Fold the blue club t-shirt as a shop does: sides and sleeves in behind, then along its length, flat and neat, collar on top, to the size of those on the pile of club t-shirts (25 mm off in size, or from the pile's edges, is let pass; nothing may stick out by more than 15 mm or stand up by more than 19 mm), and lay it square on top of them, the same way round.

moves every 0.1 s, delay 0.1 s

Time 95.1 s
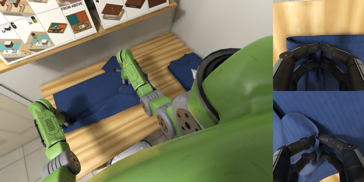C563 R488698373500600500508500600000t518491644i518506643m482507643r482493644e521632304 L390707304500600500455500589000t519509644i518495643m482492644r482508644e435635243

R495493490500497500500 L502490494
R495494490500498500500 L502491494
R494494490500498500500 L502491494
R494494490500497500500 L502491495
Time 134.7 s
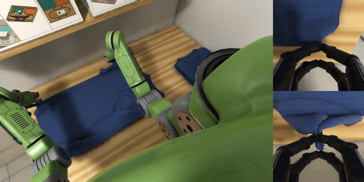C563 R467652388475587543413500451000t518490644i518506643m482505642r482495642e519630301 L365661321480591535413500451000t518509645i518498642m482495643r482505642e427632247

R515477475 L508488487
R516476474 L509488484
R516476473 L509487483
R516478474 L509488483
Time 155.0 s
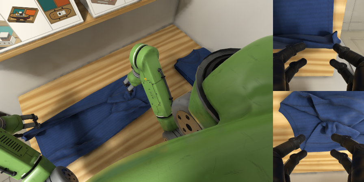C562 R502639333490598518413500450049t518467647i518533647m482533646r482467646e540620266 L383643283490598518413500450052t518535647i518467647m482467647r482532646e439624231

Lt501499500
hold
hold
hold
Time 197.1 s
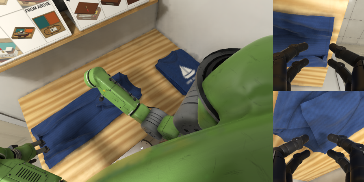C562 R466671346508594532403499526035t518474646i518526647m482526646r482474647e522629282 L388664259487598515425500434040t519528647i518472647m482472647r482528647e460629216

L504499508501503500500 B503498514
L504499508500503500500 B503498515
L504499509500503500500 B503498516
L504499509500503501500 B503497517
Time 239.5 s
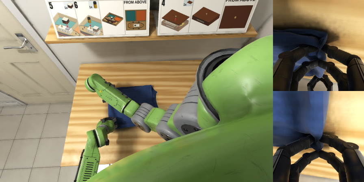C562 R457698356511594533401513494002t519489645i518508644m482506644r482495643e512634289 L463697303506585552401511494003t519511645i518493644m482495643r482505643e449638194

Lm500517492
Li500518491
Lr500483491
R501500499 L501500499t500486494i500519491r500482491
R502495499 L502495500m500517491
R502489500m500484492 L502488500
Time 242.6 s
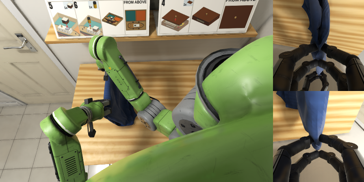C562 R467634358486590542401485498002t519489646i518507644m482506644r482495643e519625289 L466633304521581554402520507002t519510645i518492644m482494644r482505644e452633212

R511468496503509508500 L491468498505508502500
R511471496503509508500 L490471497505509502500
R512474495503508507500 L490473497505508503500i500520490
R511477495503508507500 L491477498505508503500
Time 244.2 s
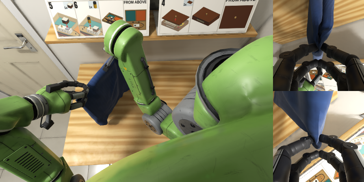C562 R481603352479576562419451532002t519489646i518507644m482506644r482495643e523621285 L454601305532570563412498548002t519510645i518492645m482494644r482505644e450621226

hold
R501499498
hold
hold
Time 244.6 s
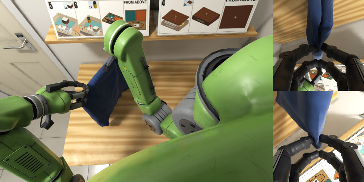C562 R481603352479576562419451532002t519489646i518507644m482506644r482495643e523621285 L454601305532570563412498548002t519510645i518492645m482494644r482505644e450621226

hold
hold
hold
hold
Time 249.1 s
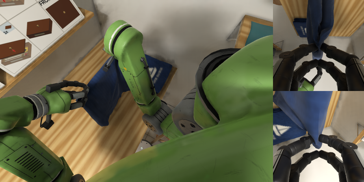C562 R481603352479576562419451532001t519489646i518507644m482506644r482495643e523621285 L454601305532570563412498548001t519509645i518492645m482494644r482505644e450621226

hold
hold
hold
hold
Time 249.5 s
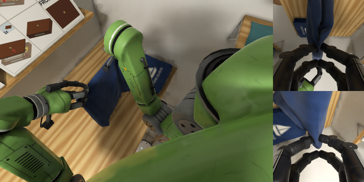C562 R481603352479576562419451532001t519489646i518507644m482506644r482495643e523621285 L454601305532570563412498548001t519509645i518492645m482494644r482505644e450621226

hold
hold
hold
hold
hold
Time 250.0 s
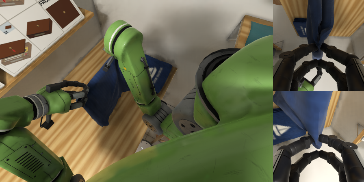C562 R481603352479576562419451532001t519489646i518507644m482506644r482495643e523621285 L454601305532570563412498548001t519509645i518492645m482494644r482505644e450621226

hold
hold
R499499512500500499500e497497508 L500499512500499502500
R498498525e494491514 L500499525500499503500
R498499531499500499500 L500499531500499504500
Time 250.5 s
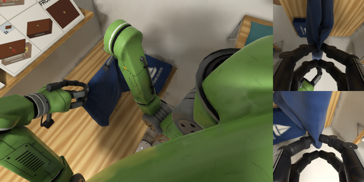C562 R481603355479576562418452532001t519489646i518507644m482506644r482495643e522620287 L453602308531571563412497547001t519509645i518492645m482494644r482505644e449621228

R498499533499500498500 L500499532501498504500
R499498533500501498500 L500499532501498504500
R499498532500501498500 L501499531501498504500
R500498531 L502498531501498504500
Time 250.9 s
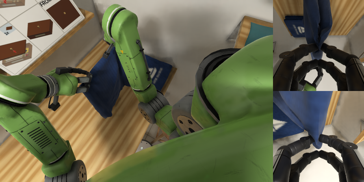C563 R480603369482578560417455533001t519489646i518507644m482506644r482495643e519617295 L453602321526572564411492545001t519509645i518492645m482494644r482505644e448620237

R500497532500500499500 L501498532501498504500
R500498533500500498500 L501498533501498504500
R500498535 L501499535501498504500
R501498537500500499500 L502499536502498504500
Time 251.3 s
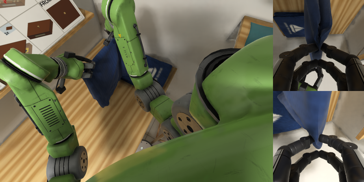C562 R480603381484579560416457534001t519489646i518507644m482506644r482495643e515614306 L454602334521574564411487543001t519509645i518492645m482494644r482505644e448617249

R501498538500500499500 L502498538502498504500
R502499540501501499500 L502498540502498503500
R502498542501501499500 L503499542502499503500
R502498542500500499500 L503499542502499503500
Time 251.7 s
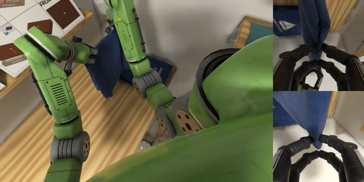C563 R481603401486580559415460535001t519489646i518507644m482506644r482495643e513610317 L455602353515574566410482540001t519509645i518492645m482494644r482505644e450614260

R502498542500500499500 L503499542502498504500
R503498541501500499500 L503499541502498504500
R503498538501501499500 L504498538502499503500
R504498534501501499500 L504498533502499503500
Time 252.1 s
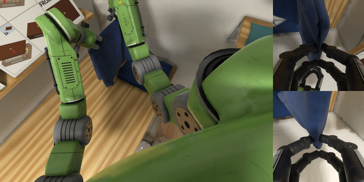C563 R482603419488581558414462535001t519489646i518507644m482506644r482495643e512602328 L456603372509574567411476539001t519509645i518492645m482494644r482505644e452608272

R504498529501500499500 L504499529503498503500
R504498525501500499500 L504499525502499502500
R504499522501500499500 L504500522502500502500
R503500520500500499500 L504501520
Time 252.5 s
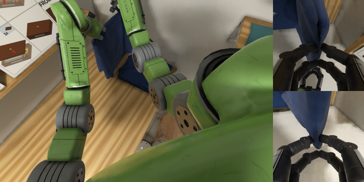C563 R484604434491581557414464536001t519489646i518507644m482506644r482495643e513594336 L458603386506573568411473537001t519509645i518492645m482494644r482505644e454602280

R503501519 L504502519501499501500
R503502517501501499500 L503502518
R504503515 L503503516
R503503512500500499500 L504503512501500501500
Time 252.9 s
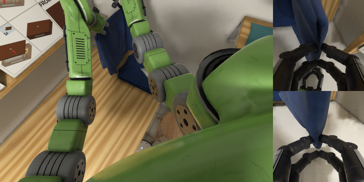C563 R486605443492582557414466537001t519489646i518507644m482506644r482495643e513587341 L460604395504573569411471536001t519509645i518492645m482494644r482505644e455598286

R503503509 L504503509
R502501504 L502501504
hold
hold
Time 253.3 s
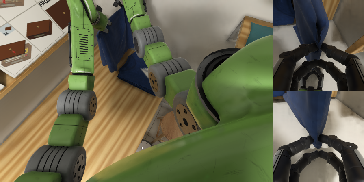C563 R487607448493582557413467537001t519489646i518507644m482506644r482495643e513583343 L462606400503573569412470536001t519509645i518492645m482494644r482505644e456596288

L499498498501499500500
hold
hold
hold
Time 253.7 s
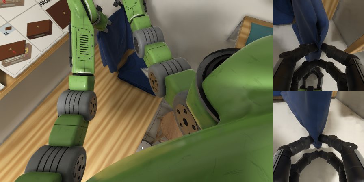C563 R487606448493582557413467537001t519489646i518507644m482506644r482495643e514584343 L462606400503572569411470535001t519509645i518492645m482494644r482505644e456596288

hold
R500498497 L499498497
R499497496 L498498496
hold
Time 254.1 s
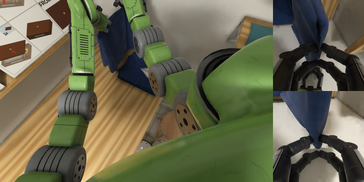C563 R487607448493582557413467537001t519489646i518507644m482506644r482495643e513584343 L462606400503572569411470535001t519509645i518492645m482494644r482505644e456596288

hold
L500499498
hold
hold
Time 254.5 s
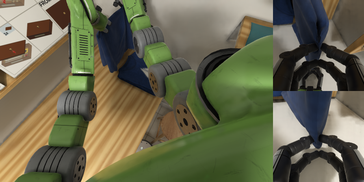C563 R487606448493582557413467537001t519489646i518507644m482506644r482495643e513584343 L461606400503572569411470535001t519509645i518492645m482494644r482505644e456597288

hold
R500498497
hold
hold
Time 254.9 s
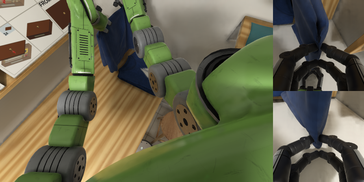C563 R487606448493582557413467537001t519489646i518507644m482506644r482495643e513584343 L461606400503572569411470535001t519509645i518492645m482494644r482505644e456597288

hold
hold
hold
hold
hold
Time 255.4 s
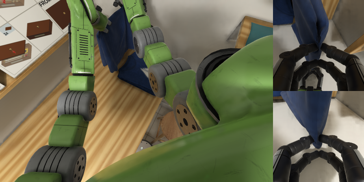C563 R487606448493582557413467537001t519489646i518507644m482506644r482495643e513584343 L461606400503572569411470535001t519509645i518492645m482494644r482505644e456597288

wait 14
R501507497 L500507497
R502515497 L501515497
R503517496 L503518497
R504514496 L504515496
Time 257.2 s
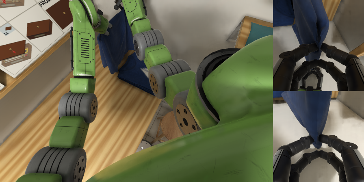C563 R487611447493582557413467537001t519489646i518507644m482506644r482495643e514586343 L462610400503572569411470535001t519509645i518492645m482494644r482505644e456599287

R507512494499500500500 L507512494500501500500
R511509492498500500500 L510509492500501499500
R514507491497500501500 L514507490500501498500
R517507490497499501500 L516507489499501498500
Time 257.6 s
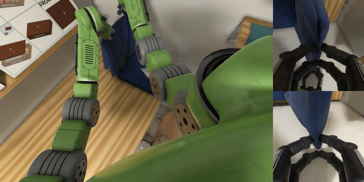C563 R491616445493583555413467538001t519489646i518507644m482506644r482495643e516591341 L466616398504572569411471536001t519509645i518492645m482494644r482505644e457603284

R520508488496500500500 L518507488499501498500
R521509488494500500500 L521509487499501497500
R522509488494500500500 L521509487499501496500
R522509487494500500500 L521509487498502497500
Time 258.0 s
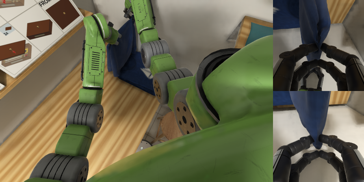C563 R500621441492587549413469540001t519489646i518507644m482506644r482495643e520595340 L474620393508573568411475537001t519509645i518492645m482494644r482505644e460606281

R521510488495500500500 L520510487499502497500
R519511489496500499500 L519511488500501497500
R518511489496500499500 L518512488500501497500
R518512489496500499500 L517511489499501497500
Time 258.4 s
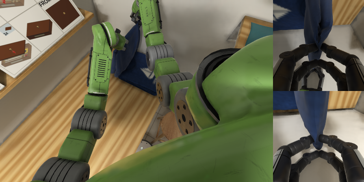C563 R509626436492590543413472542001t519489646i518507644m482506644r482495643e525598338 L483625388513573567411479540001t519509645i518492645m482494644r482505644e462611277

R518513489496500499500 L516513489499501497500
R518515489496500499500 L517514489500501497500
R518516489497500500500 L519517487500501498500
R520517488497500499500 L520517487501501498500
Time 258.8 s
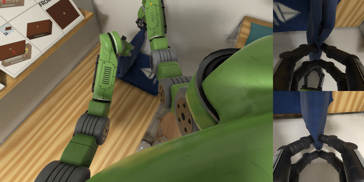C563 R517633432493592538413476543001t519489646i518507644m482506644r482495643e529602337 L491631384516573566410483541001t519509645i518492645m482494644r482505644e464615273

R521519487497500499500 L521520486501501497500
R522521487497500499500 L521521486501501497500
R522522487497500499500 L521521487501501498500
R521521487497500499500 L521522487501501498500
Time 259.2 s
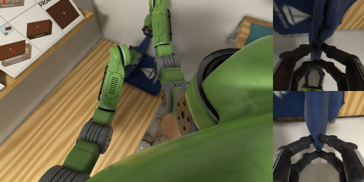C563 R526642427494594534413478544001t519489646i518507644m482506644r482495643e533608333 L500640379520572567410486542001t519509645i518492645m482494644r482505644e466620268

R521522488497500499500 L520522487501501497500
R521522488 L520522487501501497500
R520522488499500498500 L519522488501501498500
R520521488499500498500 L520522487501501498500
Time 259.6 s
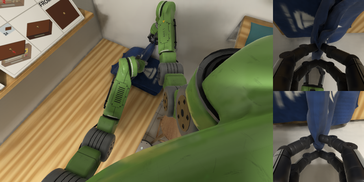C563 R534651423494595531413480544001t519489646i518507644m482506644r482495643e538613329 L508649374523571567410489543001t519509645i518492645m482494644r482505644e468625262

R519521488499501499500 L519522487501501497500
R518521489499501499500 L518521488501501497500
R518519489498500499500 L517520489501501498500
R517519489498500499500 L517519489501501498500
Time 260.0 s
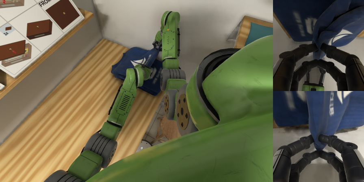C563 R544662418496596529412483545001t519489646i518507644m482506644r482495643e541618324 L518660369526569567411491544001t519509645i518492645m482494644r482505644e469628258

R516518490499500499500 L516519489501501498500
R516518490499500498500 L515518490501501498500
R516517490 L514517490501501498500
R513515491499500499500 L513515491
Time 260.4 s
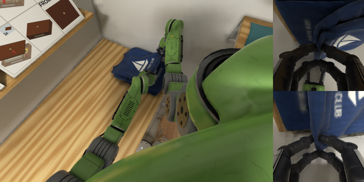C563 R551671414498596527412486546001t519489646i518507644m482506644r482495643e543621321 L525669365529568568411493545001t519509645i518492645m482494644r482505644e470630254

R508509494 L508509493
hold
L500500498500500499500
hold
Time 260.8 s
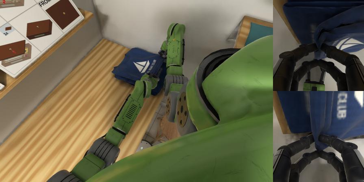C563 R554674412498597526412486546001t519489646i518507644m482506644r482495643e544623319 L528672363530567568411494545001t519509645i518492645m482494644r482505644e471631253

hold
hold
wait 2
R504506497 L504506497501500500500
R508513495500500499500 L508513494
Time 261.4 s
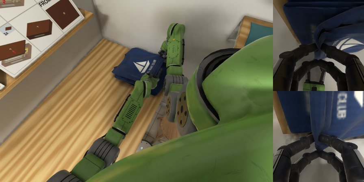C563 R554674412499597526412486546001t519489646i518507644m482506644r482495643e544623319 L528672363530567568411494545001t519509645i518492645m482494644r482505644e471631253

R510514493499500499500 L510515493501500499500
R510512493499500499500 L510512494
R511511494 L510511493501501499500
R511510494500501499500 L510509494
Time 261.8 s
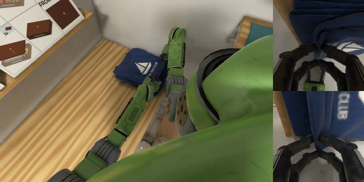C563 R558680410500597525412488546001t519489646i518507644m482506644r482495643e546624318 L532679362531566569411494545001t519509645i518492645m482494644r482505644e472632252

R510508494500501498500 L510509494501500499500
R509507495 L510507494501500498500
R509504495 L509504495
R508502495 L507503495
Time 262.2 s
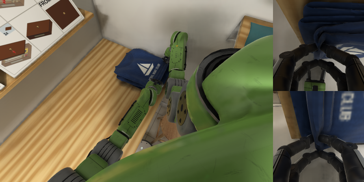C563 R563685408501597525412489547001t519489646i518507644m482506644r482495643e547626317 L536683360532564569411495545001t519509645i518492645m482494644r482505644e474632252

R507502496 L507503495
R506502496 L506503495
R505501496 L505502496
R504500496 L504500497
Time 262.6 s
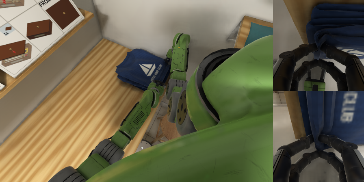C563 R566686407501597525412489546001t519489646i518507644m482506644r482495643e548626316 L539684358532564569411496545001t518509645i518492645m482494644r482505644e475632252

R503499497 L503499497
hold
hold
hold
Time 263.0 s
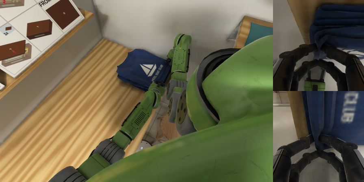C563 R567687406501597525412489547001t519489646i518507644m482506644r482495643e548626315 L541685357532564569411496545001t518509645i518492645m482494644r482505644e475632252

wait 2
R500500499
hold
R499499499
hold
R500499499
